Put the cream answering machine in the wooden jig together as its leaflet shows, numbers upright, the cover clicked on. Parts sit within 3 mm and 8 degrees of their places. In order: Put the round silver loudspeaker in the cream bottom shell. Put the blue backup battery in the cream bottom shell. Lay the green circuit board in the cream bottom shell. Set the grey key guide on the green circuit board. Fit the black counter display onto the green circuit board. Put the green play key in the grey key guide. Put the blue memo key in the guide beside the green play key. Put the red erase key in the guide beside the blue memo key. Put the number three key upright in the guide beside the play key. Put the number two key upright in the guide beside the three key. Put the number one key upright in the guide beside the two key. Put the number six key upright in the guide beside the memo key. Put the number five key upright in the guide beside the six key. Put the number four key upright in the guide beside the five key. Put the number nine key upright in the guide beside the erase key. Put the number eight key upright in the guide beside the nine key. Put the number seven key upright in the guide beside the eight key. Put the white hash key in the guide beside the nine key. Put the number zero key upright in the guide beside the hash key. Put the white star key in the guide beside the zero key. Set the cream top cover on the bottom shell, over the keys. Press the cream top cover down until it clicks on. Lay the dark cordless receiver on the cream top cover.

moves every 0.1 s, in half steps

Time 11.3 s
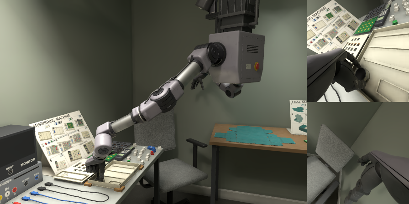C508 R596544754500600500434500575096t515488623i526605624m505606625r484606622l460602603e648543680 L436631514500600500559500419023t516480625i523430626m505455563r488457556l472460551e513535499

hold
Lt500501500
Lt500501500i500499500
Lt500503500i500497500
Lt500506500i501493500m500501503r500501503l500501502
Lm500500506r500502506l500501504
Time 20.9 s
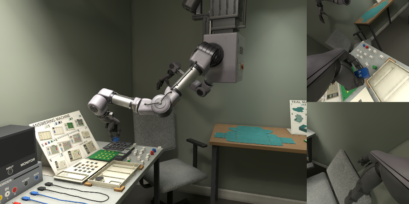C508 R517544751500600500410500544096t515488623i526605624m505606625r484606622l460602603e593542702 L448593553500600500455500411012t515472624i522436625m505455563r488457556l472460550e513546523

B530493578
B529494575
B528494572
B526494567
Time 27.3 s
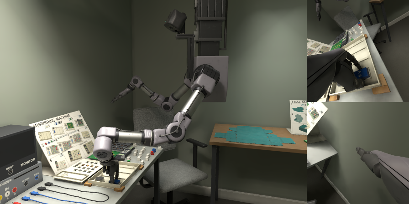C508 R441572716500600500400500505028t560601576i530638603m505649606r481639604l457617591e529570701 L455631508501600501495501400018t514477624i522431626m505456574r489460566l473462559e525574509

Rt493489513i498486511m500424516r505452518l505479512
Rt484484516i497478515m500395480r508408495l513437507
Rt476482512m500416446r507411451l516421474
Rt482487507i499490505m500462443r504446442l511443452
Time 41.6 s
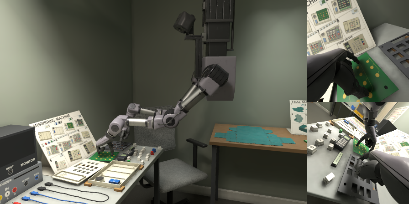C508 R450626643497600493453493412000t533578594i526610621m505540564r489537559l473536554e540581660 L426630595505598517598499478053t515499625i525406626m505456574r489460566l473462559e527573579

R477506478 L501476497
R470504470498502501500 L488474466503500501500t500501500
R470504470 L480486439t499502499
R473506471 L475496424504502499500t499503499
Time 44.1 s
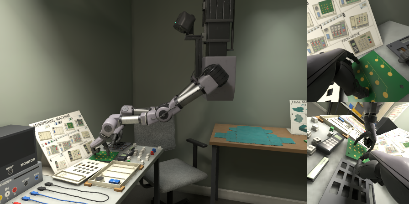C508 R439628631496600493452492413000t533578594i526610621m505540564r489537559l473536554e530571655 L421629589512598519597492478054t515501624i525408625m505456574r489460566l473462559e517563574

L511510519
L510510518
L510510518
L512510517
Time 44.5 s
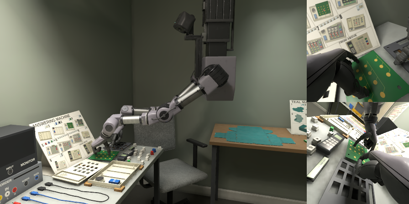C508 R439628632496600493452492413000t533578594i526610621m505540564r489537559l473536554e530571655 L422630593512598519597493478055t515501624i525405625m505456574r489460566l473462559e518564576

L512506517i500502500
L510492511
L506476500i500504501
L494472472501500502500
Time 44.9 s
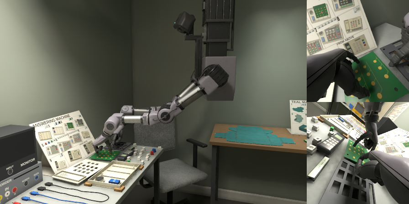C508 R439628632496600493452492413000t533578594i526610621m505540564r489537559l473536554e530571655 L424627595513597519597492478054t515501624i525406625m505456574r489460566l473462559e520566577

L486482443502500506500i500501500
L487498426502500506500
L485504422501500508500i500499499
L485504433501500508500i500499500
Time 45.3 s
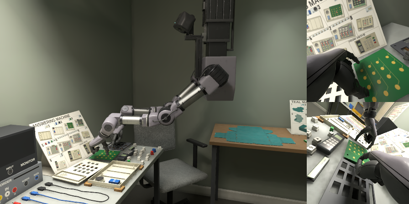C508 R439628632496600493452492413000t533578594i526610621m505540564r489537559l473536554e530571655 L420626581508598519597497478054t515501624i525408625m505456574r489460566l473462559e520567569

L488502449502500506500
L494502472
L499502490
hold
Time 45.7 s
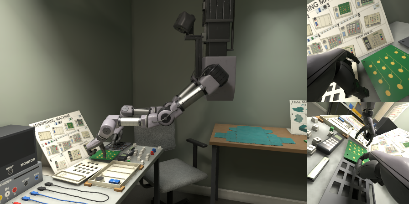C508 R439628632496600493452492413000t533578594i526610621m505540564r489537559l473536554e530571655 L419626574506598520597499477054t515501624i525407626m505456574r489460566l473462559e519566565

hold
hold
hold
L501500502
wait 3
R486508507498498501500 L508506504500492500500
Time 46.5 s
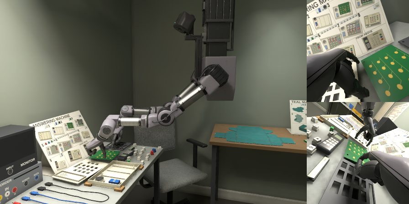C508 R439628632496600493452492413000t533578594i526610621m505540564r489537559l473536554e530571655 L419626574506598520597499478054t515501624i525407626m505456574r489460566l473462559e519566565

R473516514 L515514507500484500500
R478520514 L514522510500484500500
R493524505 L506524504500490500500
R499526498 L501524497
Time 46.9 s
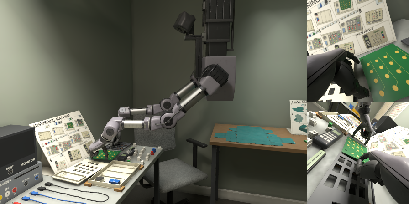C508 R436632634496600492453491412000t533578594i526610621m505540564r489537559l473536554e524565658 L421630575504598521599499487054t515501624i525407626m505456574r489460566l473462559e523571567

R499522498 L501522497500498500500
R497512497 L501514502
R498504494 L502506506
R499500492 L503500508
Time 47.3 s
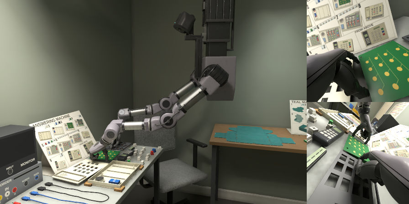C508 R435636633496600492453491412000t533578594i526610621m505540564r489537559l473536554e522563658 L421633576503598521599499488054t515501624i525407626m505456574r489460566l473462559e522571567

L501500508
R499500496
hold
R499496498 L501496502
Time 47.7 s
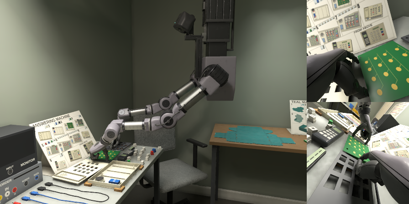C508 R435635632496600492453491412000t533578594i526608622m505540564r489537559l473536554e522562658 L421633576503598521599499488054t515501624i525407626m505456574r489460566l473462559e523571568

R501490497 L501490502t500500501
R501482497i500503499 L501484502
R499478498i500504499 L501478502t501500501
R500472500 L501472502
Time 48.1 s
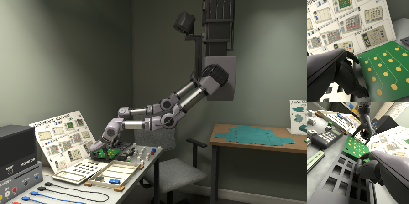C508 R435632632496600492453491412000t533578594i526608622m505540564r489537559l473536554e523565658 L421630576503598521599499488054t514501625i525407626m505456574r489460566l473462559e523571568

R500470500i501505498 L501468502
R501474497 L500474500
R501482497 L498482501t502500499
Ri501506498
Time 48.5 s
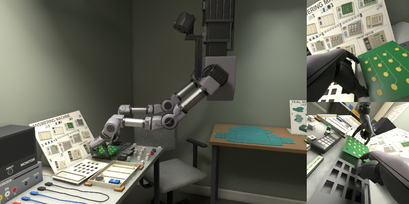C508 R435627632496600492453491412000t533578594i526608622m505540564r489537559l473536554e525567657 L421625576503598521599499488054t514501625i525407626m505456574r489460566l473462559e524572568

Ri501506497
hold
Ri501506497
hold
hold
R499498496 Lt503500500
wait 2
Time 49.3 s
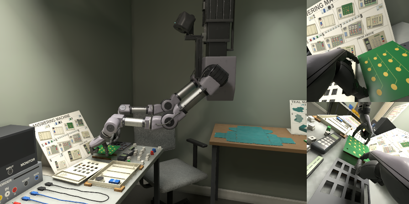C508 R435627632496600492452491412000t533578594i526609621m505540564r489537559l473536554e525566657 L421624576503598521599499488054t515501624i525407626m505456574r489460566l473462559e524572568

L501500504
Lt503500501
hold
Ri501507498
hold
Ri501508497
B500501500
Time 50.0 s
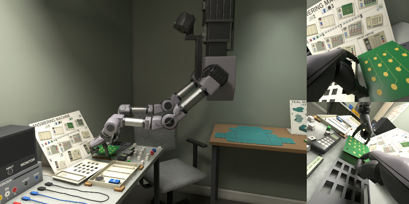C508 R435627632496600492452491412000t533578594i526609622m505540564r489537559l473536554e525566657 L421624576503598521599499488054t515501625i525407626m505456574r489460566l473462559e524572568

B499502500
Ri501508496 B498504499
B497505499
Ri501509496 B497506499
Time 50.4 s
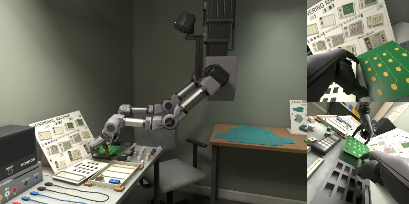C508 R436627631496600492452491413000t533578594i526609622m505540564r489537559l473536554e526566655 L422624575503598521599499488054t515501625i525407626m505456574r489460566l473462559e525572567

B496507499
B496508498
Lt504500499 B495509498
L499500504 B495509498
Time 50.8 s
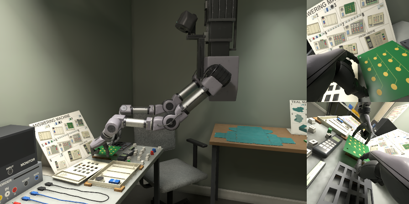C508 R438627628496600492452491413000t533578594i526610621m505540564r489537559l473536554e528567652 L424624572503598521599499488054t515500624i525407626m505456574r489460566l473462559e526572564

B495509498
B496509498
B496509498
Lt503500501 B496509498
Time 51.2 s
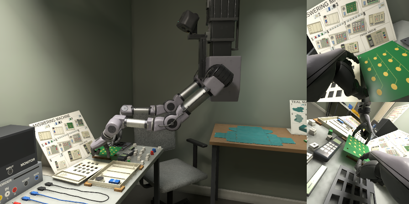C508 R440627625496600492451491413000t533578594i526610621m505540564r489537559l473536554e530567649 L425624569504598521599499487054t515501624i525407626m505456574r489460566l473462559e527572560

B496508499
B496506499
B497505499
L502500506500500500500 B497504499
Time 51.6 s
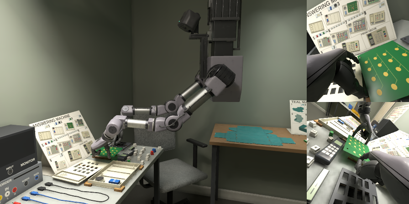C508 R441627623496600492451491413000t533578594i526610621m505540564r489537559l473536554e531567646 L426624567504598521599499487054t515501624i525407626m505456574r489460566l473462559e529572557

L499500504 B498503499
hold
B500501500
B500502500
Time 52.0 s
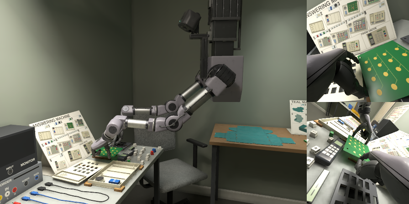C508 R441627622496600492451491413000t533578594i526610621m505540564r489537559l473536554e532567645 L426624567504598520599499486054t515501624i525407626m505456574r489460566l473462559e529572557

B499503499
B497504499
Lt504500500 B497506499
B496507499
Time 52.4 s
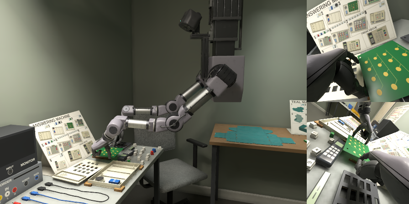C508 R443627621496600492451491414000t533578594i526610621m505540564r489537559l473536554e533566644 L427624565504598520599499486054t515501624i525407626m505456574r489460566l473462559e530572555

B496508498
B496508498
B496509498
B495509499
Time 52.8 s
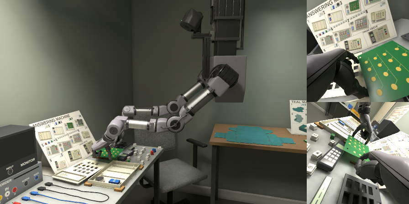C508 R444627618495600492450491414000t533578594i526610621m505540564r489537559l473536554e534567641 L429624562504598520599499486054t515501624i525407626m505456574r489460566l473462559e531572552

B495509498
B495509498
B495509498
B496508499
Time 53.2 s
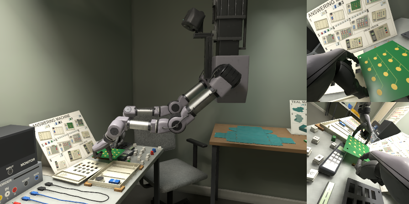C508 R446627615495600492450491414000t533578594i526610621m505540564r489537559l473536554e536567637 L430624559504598520599499485054t515501624i525407626m505456574r489460566l473462559e533572548

B496507499
B497506499
B498505499
B498503499
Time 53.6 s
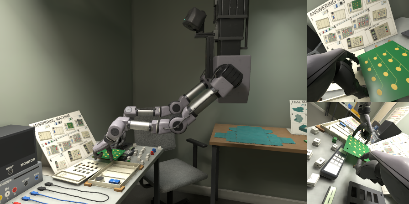C508 R447627613495600492449491414000t533578594i526610621m505540564r489537559l473536554e538567634 L431624557504598520599499485054t515501624i525407626m505456574r489460566l473462559e534572546

B499502499
Lt503500501
B499501500
B499502500
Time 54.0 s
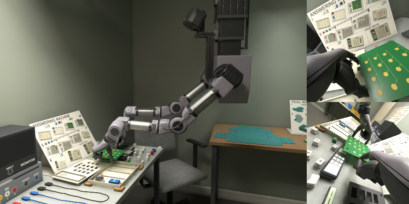C508 R447627612495600492449491414000t533578594i526610621m505540564r489537559l473536554e538567634 L431624557504598520599499485054t515501625i525407626m505456574r489460566l473462559e534572545

B498504499
B497505499
Lt503499500 B497506499
B496507499
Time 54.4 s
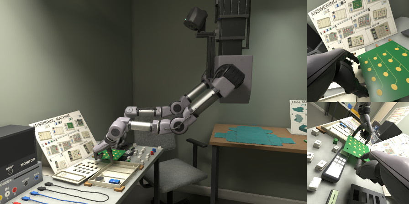C508 R449627611495600492449491414000t533578594i526610621m505540564r489537559l473536554e539567632 L433624555504598520599499484054t515501625i525407626m505456574r489460566l473462559e535572543

Lt503499499 B496508498
Ri501508496 B495509498
B495509498
Lt503500500 B495509498
